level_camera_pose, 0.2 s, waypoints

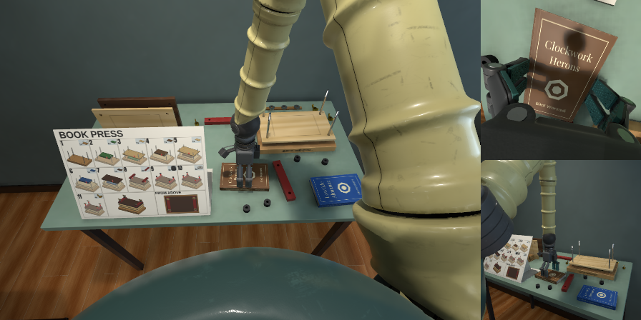R 14 692 488, 0 100 -6, 2 6 100, 106. Head -14 52. Camera 722, 0 78 62, 100 0 0
R504673372500600494502506600106 E500500

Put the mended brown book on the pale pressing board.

R503674372500600494502506600112
